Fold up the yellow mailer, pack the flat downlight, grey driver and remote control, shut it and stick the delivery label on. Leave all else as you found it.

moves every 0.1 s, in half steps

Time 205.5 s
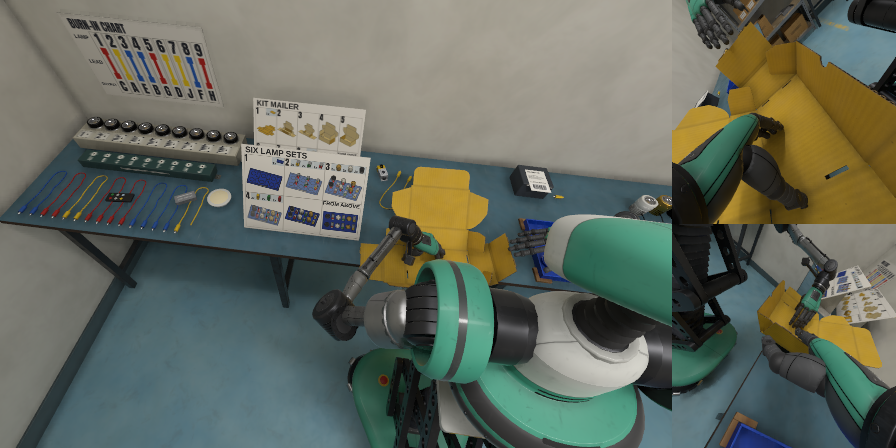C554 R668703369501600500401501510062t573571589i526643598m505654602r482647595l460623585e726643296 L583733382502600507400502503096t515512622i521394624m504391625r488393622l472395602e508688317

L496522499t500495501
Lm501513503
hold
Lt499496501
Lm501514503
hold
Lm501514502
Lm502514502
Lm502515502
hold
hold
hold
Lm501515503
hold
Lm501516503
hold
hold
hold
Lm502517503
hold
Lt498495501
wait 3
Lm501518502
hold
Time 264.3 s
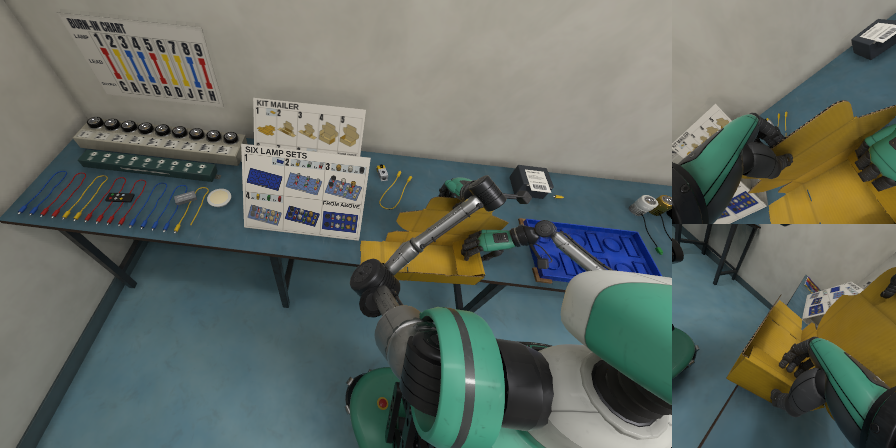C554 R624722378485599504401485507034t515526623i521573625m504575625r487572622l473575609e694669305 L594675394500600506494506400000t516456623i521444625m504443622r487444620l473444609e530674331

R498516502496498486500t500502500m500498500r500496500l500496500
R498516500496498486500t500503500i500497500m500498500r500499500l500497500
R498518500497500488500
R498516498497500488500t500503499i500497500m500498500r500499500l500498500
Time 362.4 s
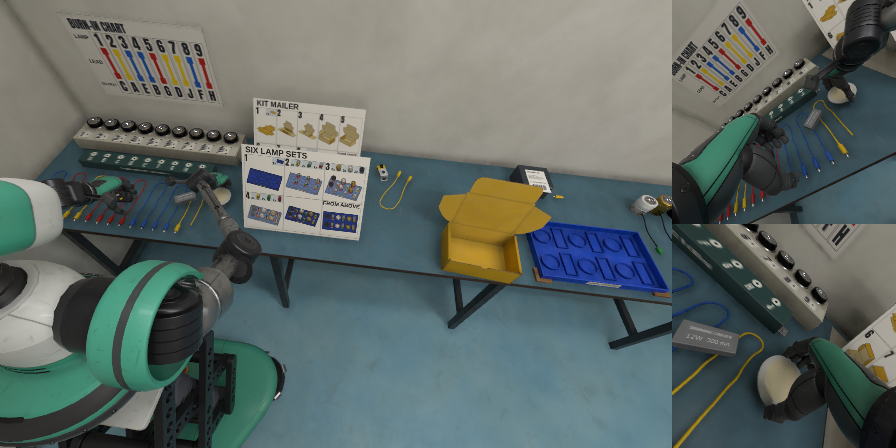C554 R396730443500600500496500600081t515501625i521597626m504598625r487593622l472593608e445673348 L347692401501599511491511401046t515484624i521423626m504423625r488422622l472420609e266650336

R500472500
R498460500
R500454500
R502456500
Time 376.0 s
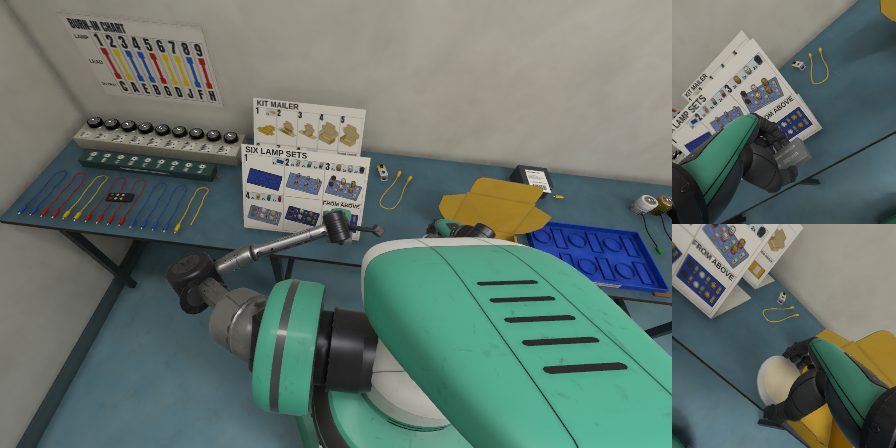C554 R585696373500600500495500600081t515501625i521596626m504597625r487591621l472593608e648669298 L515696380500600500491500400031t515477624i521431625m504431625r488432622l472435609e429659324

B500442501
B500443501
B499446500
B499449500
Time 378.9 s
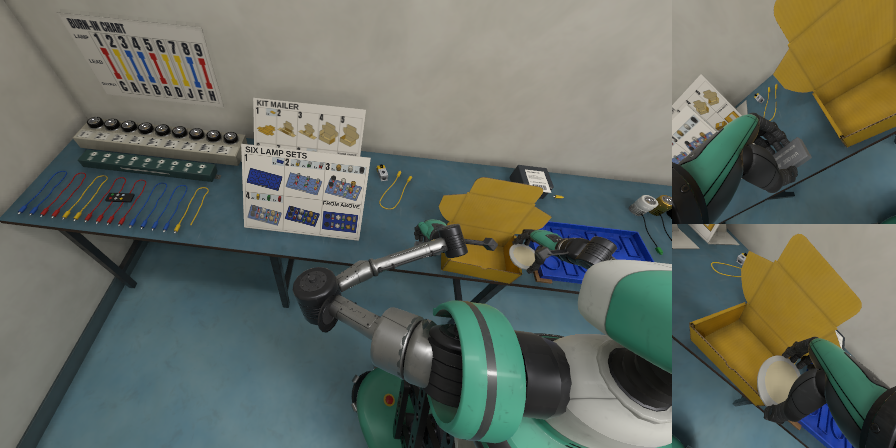C554 R648696366500600500495500600081t515501625i522596626m504597625r488592621l472593608e715669291 L579696373500600500491500400031t515477624i521431625m504431625r488432622l472435609e497659317

hold
hold
R494508519500508500500
R486518540500518500500
R479522550500522500500
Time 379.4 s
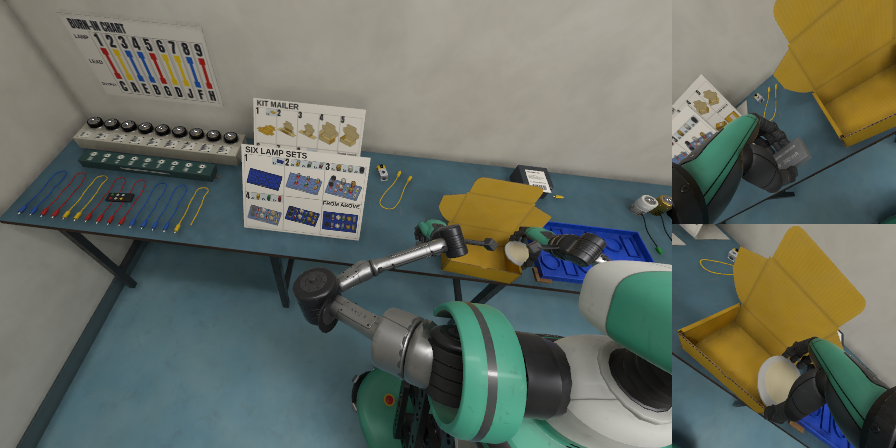C554 R647698370499600500501500600081t515501625i522596626m504597625r488592621l472593608e712672294 L579696373500600501491501400031t515477624i521431625m504431625r488432622l472435609e497659317

R479522550500522498500
R481524548500520498500
R484528542502518500500
R491540529502514500500
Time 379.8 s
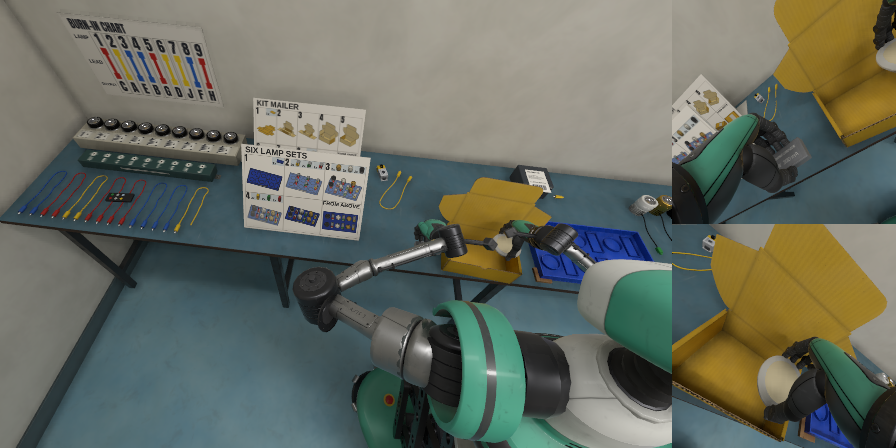C554 R643704381500600500517500599081t515501625i522596626m504597625r488592621l472593608e702676302 L578696373500600500491500400031t515477624i521431625m504431625r488432622l472435609e497659317

R495548515502510500500t502519500i499491501m501492500r499499500
R498534504
R500512500
hold
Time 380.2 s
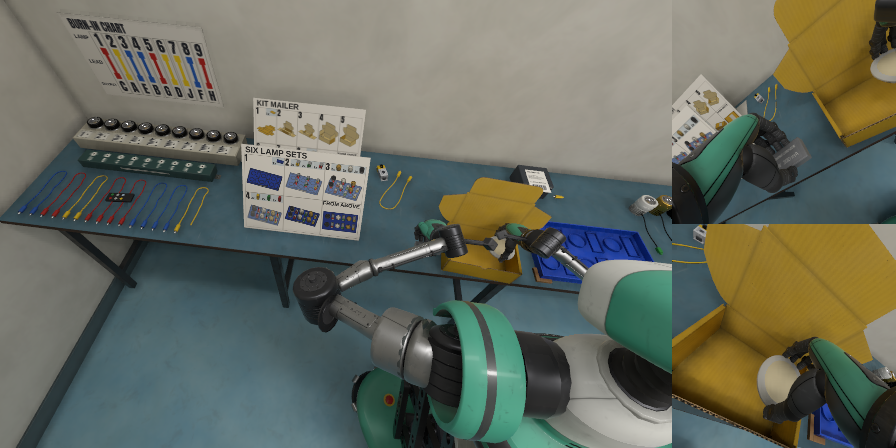C554 R643711383500600500520500598081t516501625i521597626m504597625r487591621l472593608e700679301 L579696373500600500491500400031t515477624i521431625m504431625r488432622l472435609e497659317

Rt500518500i499490501r501500500
R500498500
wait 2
R500518502
R500536504
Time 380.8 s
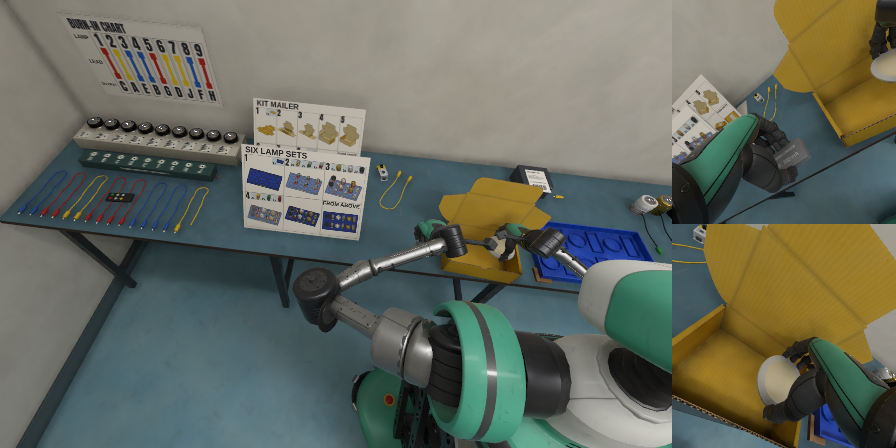C554 R643711383500600500520500598081t516501625i521596626m504597625r487591621l472593608e700679301 L578696373500600500491500400031t515477624i521431625m504431625r488432622l472435609e497659317

R502544504t499518500
R502542502
R502542502
R502542500e499504494
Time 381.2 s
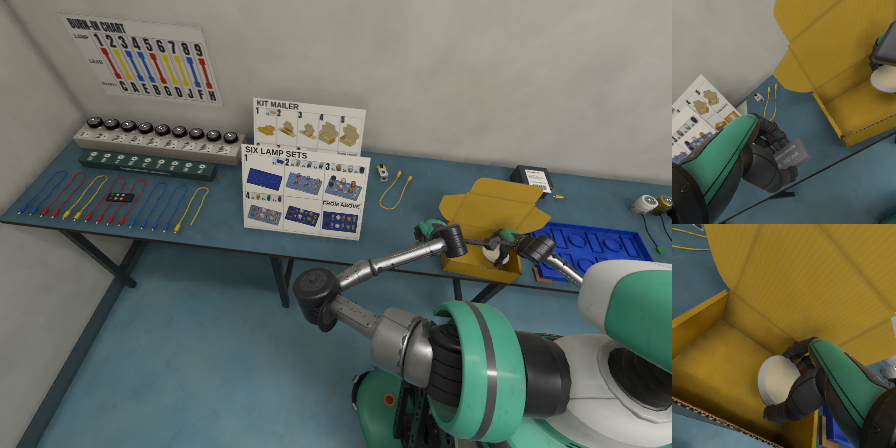C554 R643721384500600500520500598081t515501625i521596626m504597625r487591621l472593608e699681299 L578696373500600500491500400031t515477624i521431625m504431625r488432622l472435609e497659317

R502542500
R502538502
R500524500
hold
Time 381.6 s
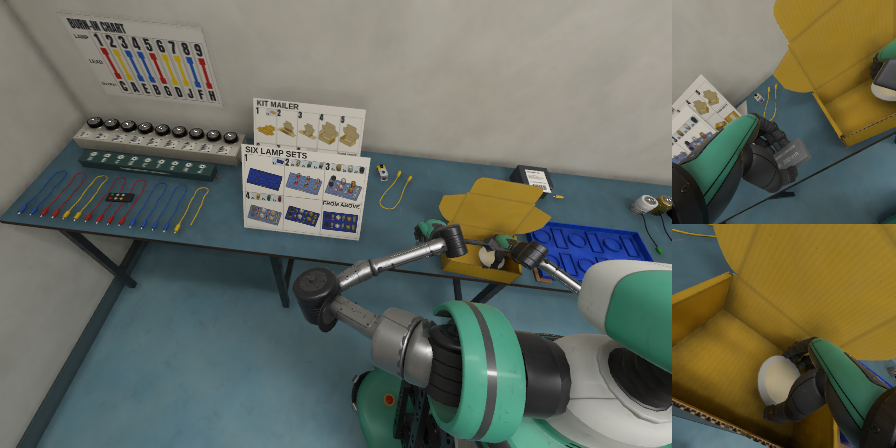C554 R643729384500600500520500598081t515501625i521596626m504597625r487591621l472593608e698682298 L579696373500600500491500400031t515477624i521431625m504431625r488432622l472435609e497659317

R500500498
hold
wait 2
R500500500
R500504500
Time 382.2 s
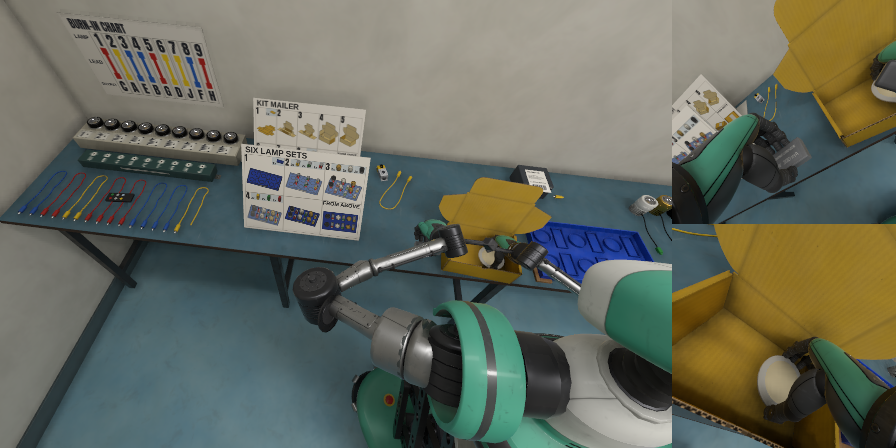C554 R643729384500600500520500598081t515501625i521596626m504597625r487591621l472593608e698682298 L579696373500600500491500400031t515477624i521431625m504431625r488432622l472435609e497659317

R498506500
R498506500
R500506500
R500508500
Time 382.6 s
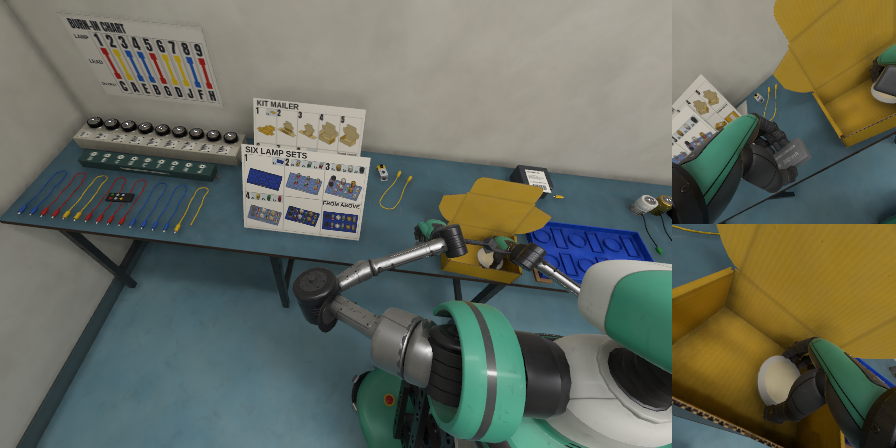C554 R643731384500600500520500598081t515501625i521596626m504597625r487591621l472593608e698682298 L578696373500600500491500400031t515477624i521431625m504431625r488432622l472435609e497659317

hold
R500498500
hold
hold
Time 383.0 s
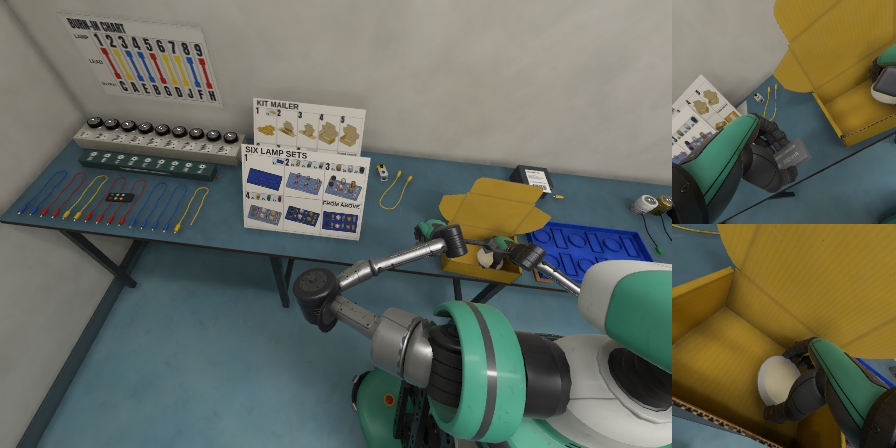C554 R643731384500600500520500598081t515501625i521596626m504597625r487592621l472593608e698682298 L579696373500600500491500400031t515477624i521431625m504431625r488432622l472435609e497659317

Lt499480495i500510498
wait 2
Rt499518500i500491501
R500500500t500509501i500496501m500496500
Rt501500500i499500500m500501500
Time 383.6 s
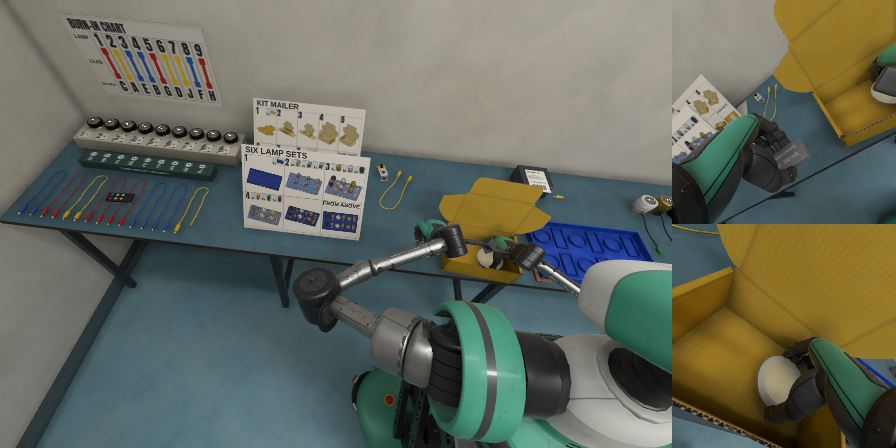C554 R643731384500600500520500598083t515500625i521597626m504598625r487592621l472593608e698682298 L578696373500600500491500400031t514477624i521431626m504431625r488432622l472435609e497659317

Rt500499500i500501500r500501500l500501500
Rt500499500i500502500m500502500r500502500l500502499
Rt500498500i500502500m500502500r500503500l500502499
Rt500497500i500503500m500503500r500504500l500504498
Rt500493499i500505499m500505500r500509500l499509496
Rt500494499i500503499m500503500r500508500l499509496
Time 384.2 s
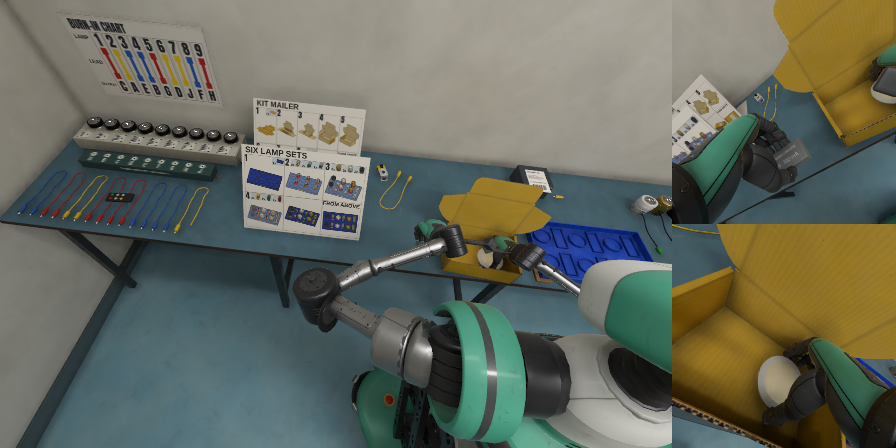C554 R643731384500600500520500598091t515496624i521601626m504601625r487596621l473594607e698682298 L578696373500600500491500400031t514477624i521431626m504431625r488432622l472435609e497659317

Rr500507500 Lt501480495m500506498r500504498
Rt500498500r500503500
hold
Li500511498r500502499
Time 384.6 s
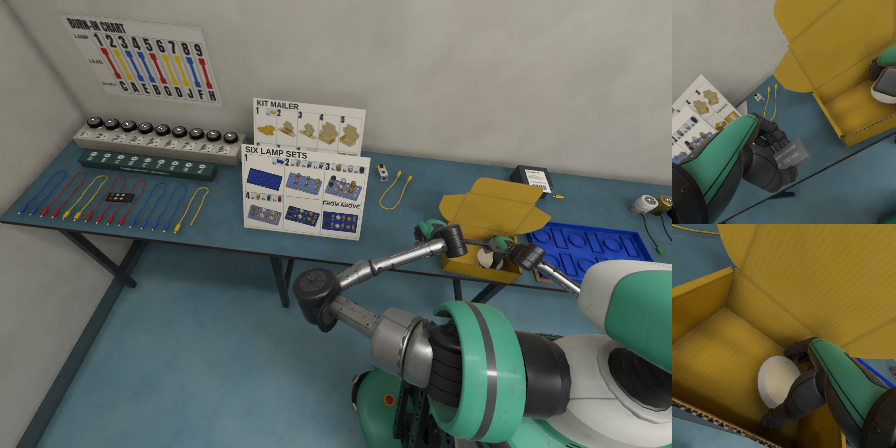C554 R643731384500600500520500598096t515490624i521603625m504603625r487604621l472602603e698682298 L578696373500600500491500400031t515477624i521431626m504431625r488432621l472435609e497659317

hold
hold
hold
hold
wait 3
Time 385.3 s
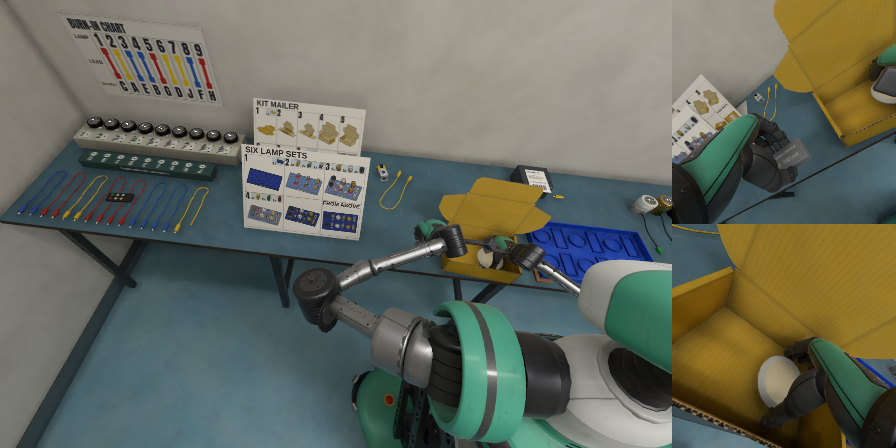C554 R643731384500600500520500598096t515490624i521603625m504603625r487604621l472602603e698682298 L578696373500600500491500400031t515476624i521431626m504431625r488431621l472435609e497659317

R502474500
R502450500
R500438500
R500440500
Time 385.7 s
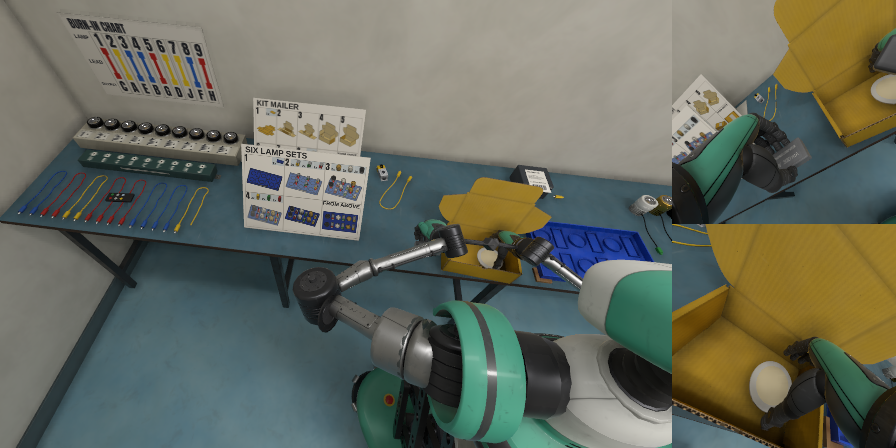C554 R643721384500600501520499598096t515490624i521603625m504603625r487604621l472602603e699681299 L579696373500600500491500400031t515476624i521431626m504431625r488431621l472435609e497659317

R500440502
R500442500498500500500
R500442500
R504444498
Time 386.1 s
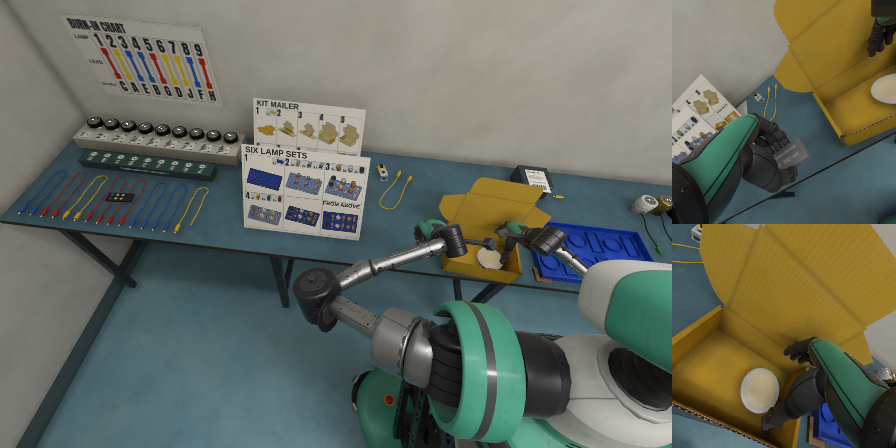C554 R643709384500600500520500598096t515490624i521603625m504603625r487604621l472602603e699679302 L578696373500600500491500400031t515476624i521431626m504431625r488431621l472435609e497659317

R519456486502496500500e526482497
R533468473504492500500 L504500502
R541476464504492500500 L529504513502502500500
R542478462504492500500 L557508526502504500500
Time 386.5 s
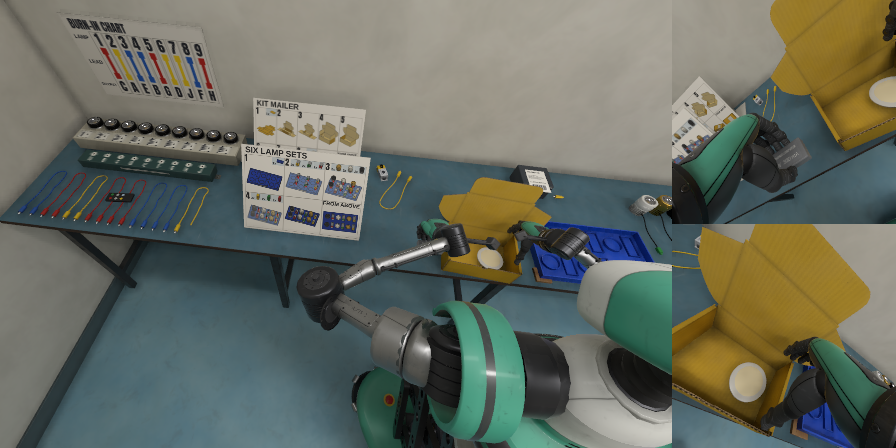C554 R650702378500600503516497599096t515490624i521603625m504603625r487604621l472602603e707675298 L582697375500600501490501400031t515476624i521431626m504431625r488431621l472435609e499660318

R542480462504490500500 L572512535504506500500
R545480463504490500500 L574512539504506500500
R547484465502492500500 L574510539504506500500
R547488467502494500500 L572510539504506500500
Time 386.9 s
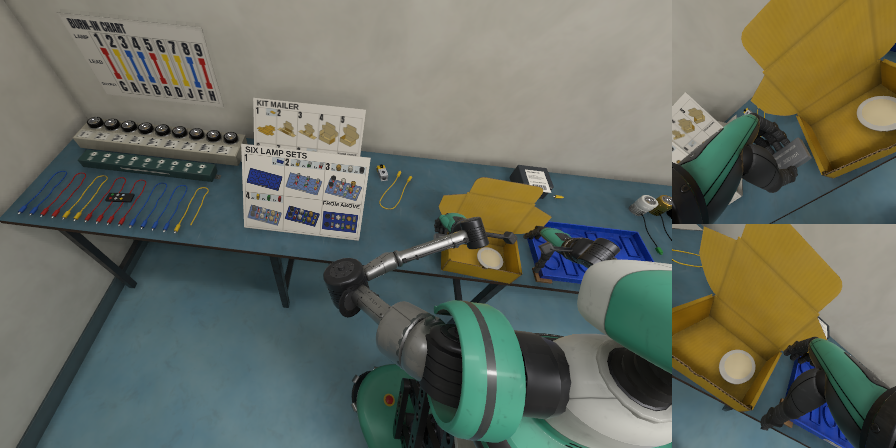C554 R660699371500600506509494599096t515490624i521603625m504603625r487604621l472602603e718669287 L598700383500600503486503401031t515476624i521431626m504431625r488431621l472435609e513667327

R549492469502496500500 L572512539504506500500e564508534
R553492469502496500500 L572514537506506499500i499511497r500501500
R555492470502496500500 L557514528
R550492473502496500500 L542516518504502498500
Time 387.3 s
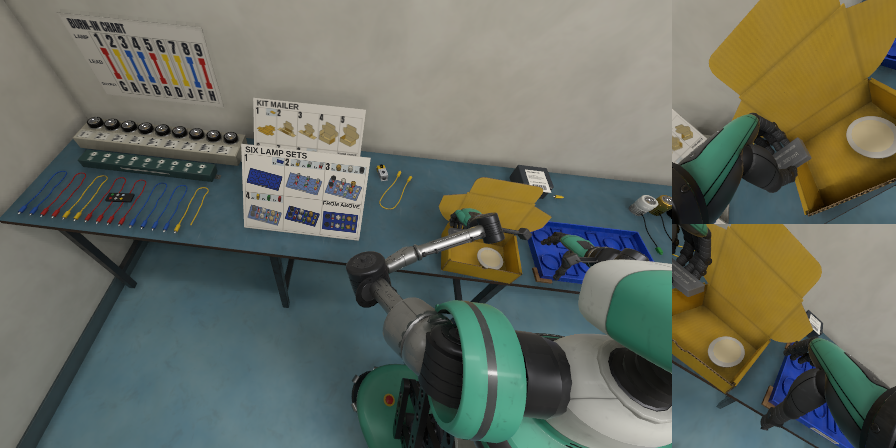C554 R671697364500600508506492600096t515490624i521603625m504603625r487604621l472602603e727656275 L611703390500600505483505402031t515476624i521431626m504431625r488431621l472435609e526669333

R528494483 L531516513506502497500
R509498493 L529516513
R500500500500500500500 L527516513504502500500
L530516515504504500500
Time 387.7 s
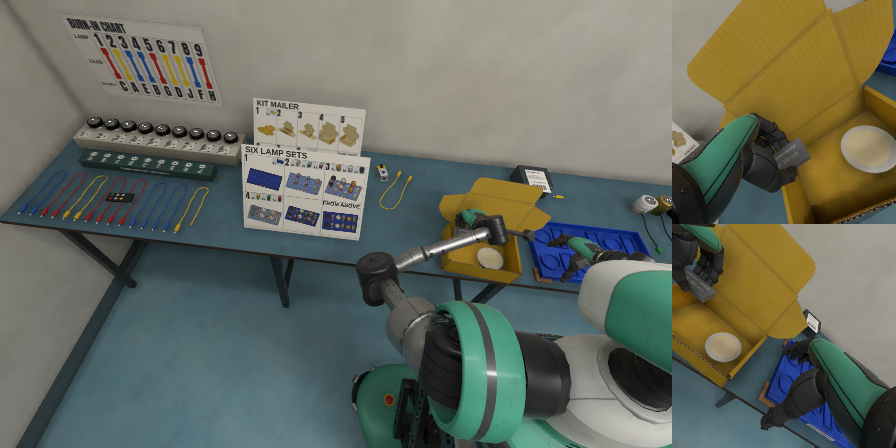C554 R673696363500600508505492600096t515490624i521603625m504603625r487604621l472602603e730650271 L617706392501600508482508402031t515476624i521431626m504431625r488431621l472435609e532670334

R500500500 L532516515504504498500
L529518513504502498500
L517528508
L506538503502500500500
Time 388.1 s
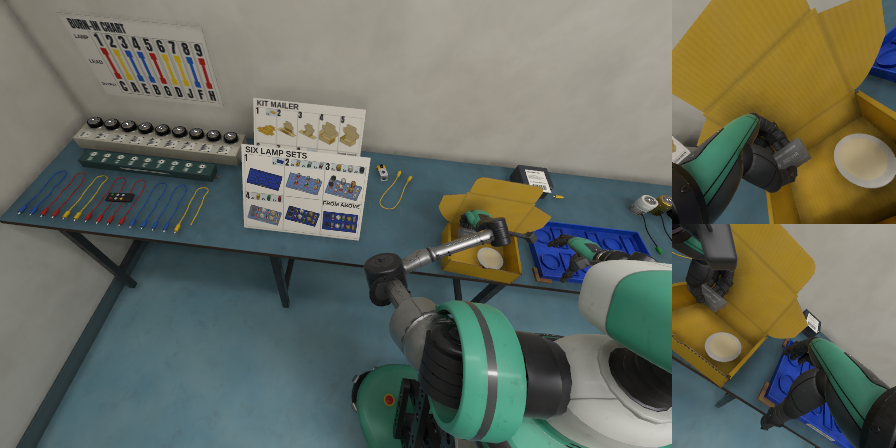C554 R673697363500600508505492600096t515490624i521603625m504603625r487604621l472602603e730650271 L623712395502599510480510403031t515476624i521431626m504431625r488431621l472435609e537672335

L500544502e501508494
L502544504
L500542504
L500544502
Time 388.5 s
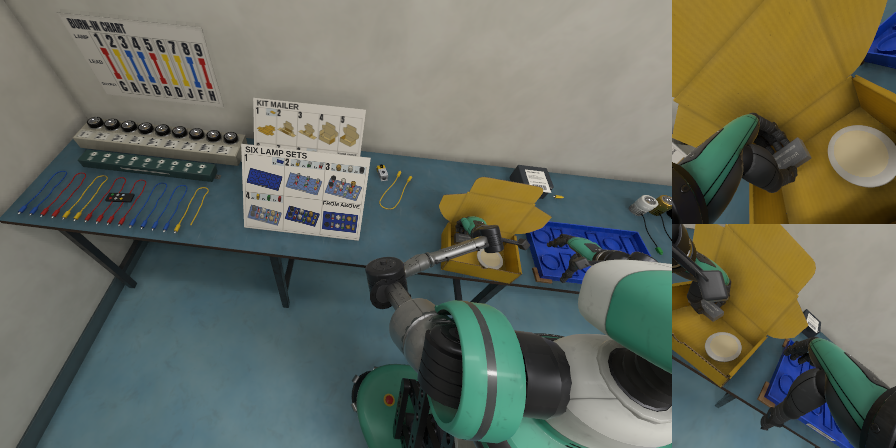C554 R673697363500600508505492600096t515490624i521603625m504603625r487604621l472602603e730650271 L623721396502599510480510403031t515476624i521431626m504431625r488431621l472435609e538674333

L500544502
L500542502
L500526502
hold
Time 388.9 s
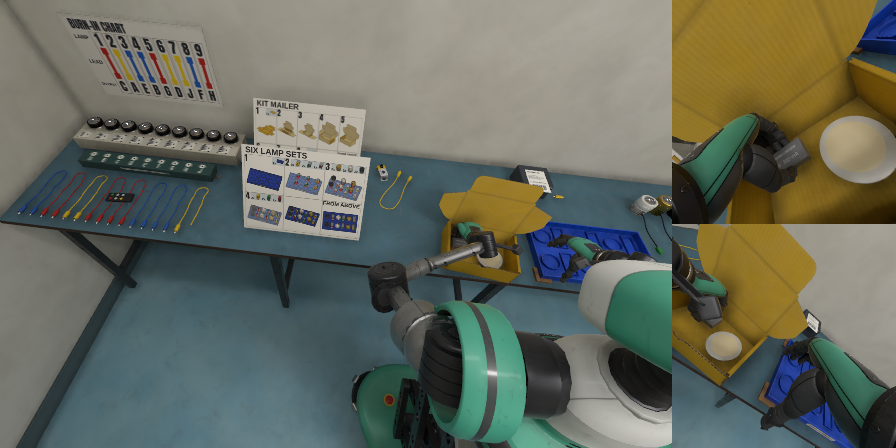C554 R673697363500600508505492600096t515490624i521603625m504603625r487604621l472602603e730650271 L623728397502599510480511403031t515476624i521431626m504431625r488431621l472435609e539676331

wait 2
L500502500
L500506498
L500510498
L500510498
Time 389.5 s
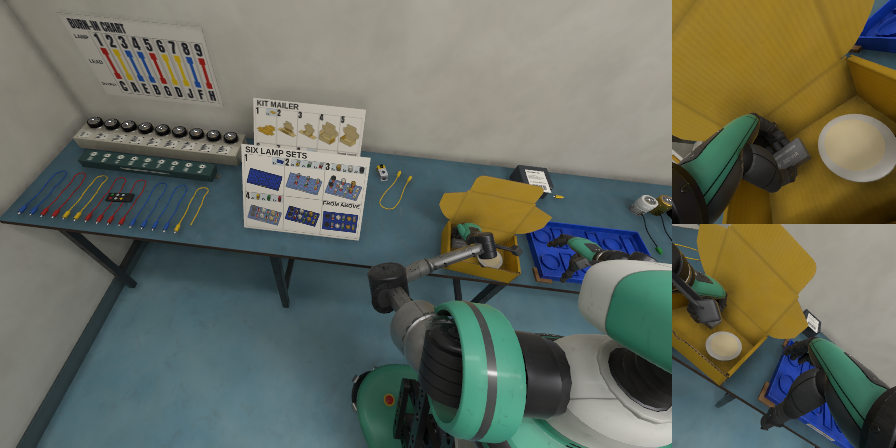C554 R673697363500600508505492600096t515490624i521603625m504603625r487604621l472602603e730650271 L623729396502599510480511403031t515476624i521431626m504431625r488431621l472435609e539677331

L502508498
L502508496
L502506498
L500504498
